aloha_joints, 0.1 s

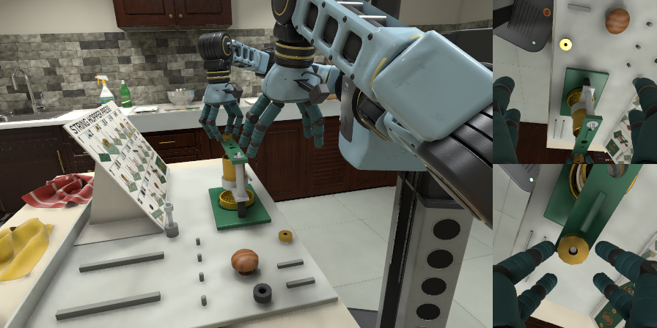R joints 103 14 -84 87 -77 100 -156, 440 7 194, -2 0 -100, 64 77 -1, 37, tips 19 -27 131, 19 27 131, -19 27 131, -19 -27 131. L joints 129 95 -83 144 -53 103 89, 262 259 242, 14 -21 -97, 85 53 1, 112, tips 18 66 131, 19 -66 131, -19 -67 131, -19 66 131. Torso joints 656. Base. Camera 229 754 377, 19 -92 -34, -98 -18 -4
[2.250, 1.660, -1.455, 2.508, -0.925, 1.805, 1.560, 1.00, 0.018, 0.066, 0.131, 0.019, -0.066, 0.131, -0.019, -0.067, 0.131, -0.019, 0.066, 0.131, 1.804, 0.242, -1.474, 1.511, -1.335, 1.740, -2.720, 0.34, 0.019, -0.027, 0.131, 0.019, 0.027, 0.131, -0.019, 0.027, 0.131, -0.019, -0.027, 0.131, 0.656, 0.000, 0.000, 0.000]

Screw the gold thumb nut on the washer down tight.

[2.250, 1.660, -1.455, 2.507, -0.925, 1.805, 1.560, 1.00, 0.018, 0.066, 0.132, 0.019, -0.066, 0.131, -0.019, -0.066, 0.131, -0.019, 0.066, 0.131, 1.797, 0.238, -1.467, 1.506, -1.342, 1.742, -2.815, 0.34, 0.019, -0.027, 0.131, 0.019, 0.027, 0.131, -0.019, 0.027, 0.131, -0.019, -0.027, 0.130, 0.656, 0.000, 0.000, 0.000]
